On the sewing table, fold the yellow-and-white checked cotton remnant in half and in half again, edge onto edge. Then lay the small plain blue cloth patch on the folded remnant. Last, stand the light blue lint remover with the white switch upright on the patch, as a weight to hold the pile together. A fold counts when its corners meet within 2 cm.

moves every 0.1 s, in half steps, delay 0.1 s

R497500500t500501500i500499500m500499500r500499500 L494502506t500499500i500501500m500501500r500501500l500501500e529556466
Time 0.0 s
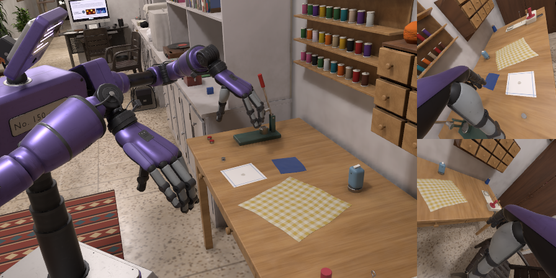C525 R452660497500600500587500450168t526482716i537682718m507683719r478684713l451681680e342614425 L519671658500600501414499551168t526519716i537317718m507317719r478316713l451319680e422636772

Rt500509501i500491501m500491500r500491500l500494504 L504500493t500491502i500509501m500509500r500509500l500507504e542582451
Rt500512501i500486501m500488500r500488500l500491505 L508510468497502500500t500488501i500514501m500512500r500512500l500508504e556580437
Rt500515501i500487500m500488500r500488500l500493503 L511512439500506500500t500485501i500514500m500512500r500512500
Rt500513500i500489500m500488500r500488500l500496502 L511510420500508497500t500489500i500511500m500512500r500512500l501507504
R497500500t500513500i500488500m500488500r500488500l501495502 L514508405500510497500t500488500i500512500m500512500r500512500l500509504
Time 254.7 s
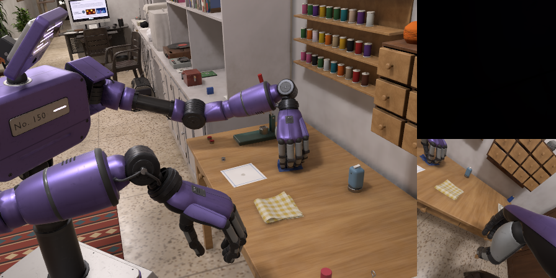C525 R487681454500600500600500509046t527546718i537618720m507618719r478619712l451622691e335618419 L569711620501600499510501599000t526433718i538411720m507413718r478412713l452408692e464663679

hold
hold
hold
hold
hold
hold
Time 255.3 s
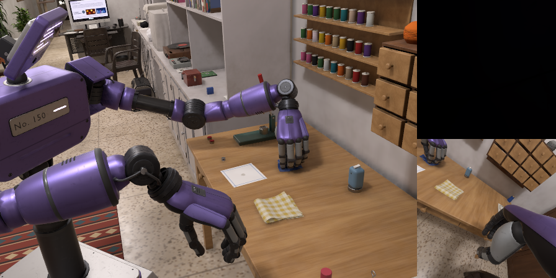C525 R487681454500600500600500509046t527546718i537618720m507618719r478619712l451622691e335618419 L569711619501600499510501599000t526433718i537410720m507413718r478412713l452408692e464664679

hold
hold
hold
hold
hold
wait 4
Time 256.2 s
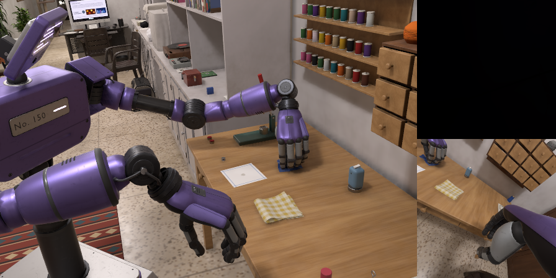C525 R487681454500600500600500509046t527546718i537618720m507618719r478619712l452622691e335618419 L569711619501600499510501599000t526433717i537410720m507412718r478412713l452408692e464664679

hold
hold
hold
hold
hold
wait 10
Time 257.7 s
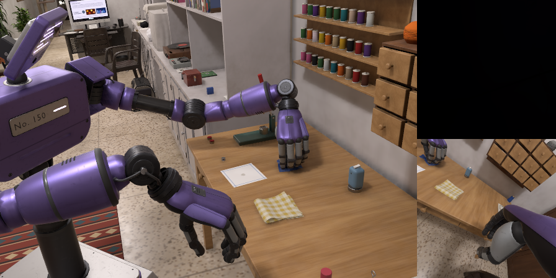C525 R487681454500600500600500509046t527546718i537618720m507618719r478619712l452622691e335618419 L569711619501600499510501599000t526433717i537410720m507412718r478412713l452408692e464664679

hold
hold
hold
hold
hold
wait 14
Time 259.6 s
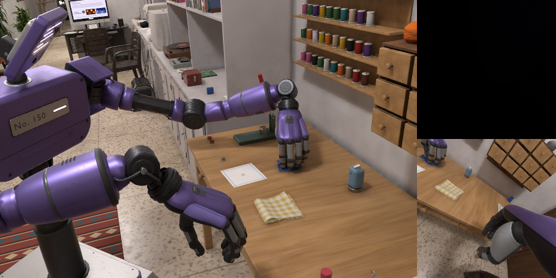C525 R487681454500600500600500509046t527546718i537618720m507618719r478619712l451622691e335618419 L569711619501600499510501599000t526433717i537410720m507412718r478412713l452408692e464664679

hold
hold
L496484499
L496462499
L496438499
L494424494499496499500
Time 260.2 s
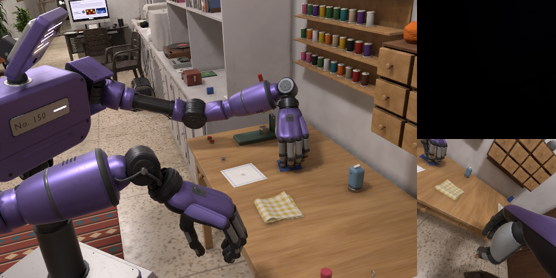C525 R487681454500600500600500509046t527546718i537618720m507618719r478619712l452622691e335618419 L569708619501600499510501599000t525433717i537410720m507412718r478412713l452408692e465662679

L490424481497490500500
L485434467497484500500
L480450450497478503500
L477462439496472501500
L476470432496468501500
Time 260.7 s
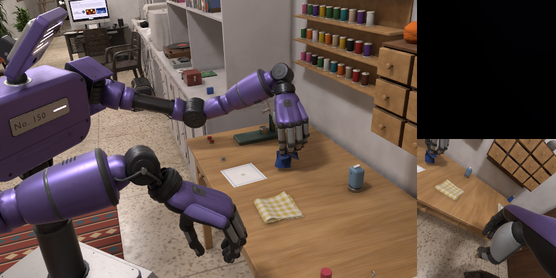C525 R487681454500600500600500509046t527546718i537618720m507618719r478619712l451622691e335618419 L566689613502600497498503600000t525432717i537410720m507412718r478412713l452408692e465663678

L474474430494468503500
L475478437493472501500
L478482446494478500500
L482488462496484501500
L488490473496490501500
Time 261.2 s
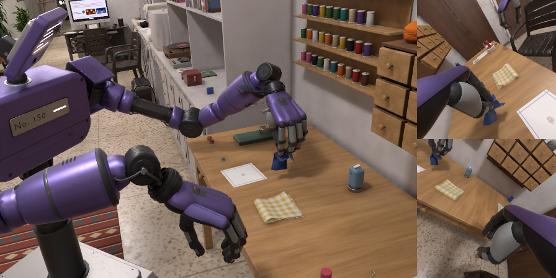C525 R487681454500600500600500509046t527546718i537618720m507618719r478619712l451622691e335618419 L561682596503600494470506595000t525432717i537410720m507412718r478412713l452408692e460673674

L492496486
hold
L497500500499500501500
hold
hold
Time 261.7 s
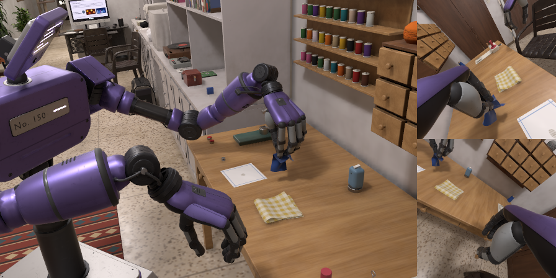C525 R487681454500600500600500509046t527546718i537618720m507618719r478619712l451622691e335618419 L559681593502600493465507594000t525432717i537410720m507412718r478412713l452408692e460675672

hold
hold
hold
hold
hold
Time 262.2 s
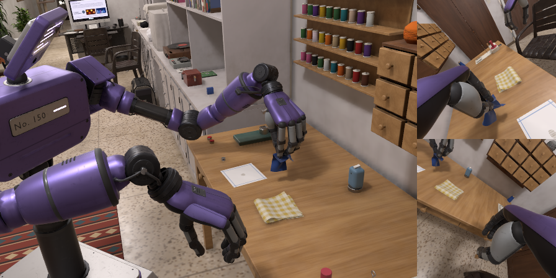C525 R487681454500600500600500509046t527546718i537618720m507618719r478619712l452622691e335618419 L559681593502600493465508594000t525432717i537410720m507412718r478412713l452408692e460675672

hold
hold
hold
hold
hold
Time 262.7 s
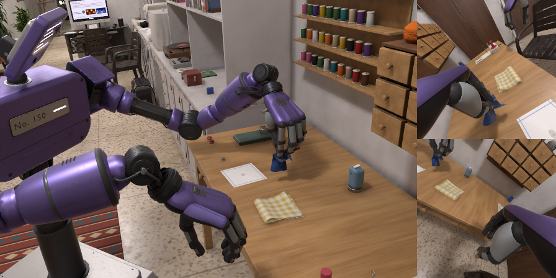C525 R487681454500600500600500509046t527546718i537618720m507618719r478619712l451622691e335618419 L559681593502600493465508594000t525432717i537410720m507412718r478412713l452408692e460675672

hold
hold
hold
hold
hold
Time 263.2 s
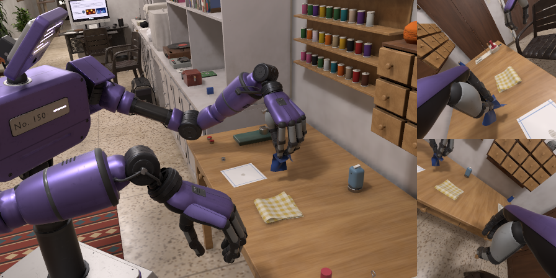C525 R487681454500600500600500509046t527546718i537618720m507618719r478619712l451622691e335618419 L559681593502600493465508594000t525432717i537410720m507412718r478412713l452408692e460675672

hold
hold
hold
hold
hold
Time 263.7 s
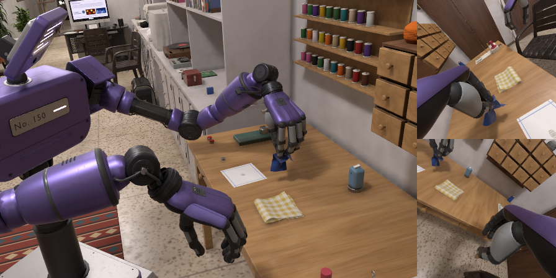C525 R487681454500600500600500509046t527546718i537618720m507618719r478619712l452622691e335618419 L559681593502600493465508594000t525432717i537410720m507412718r478412713l452408692e460675672

hold
hold
hold
hold
hold
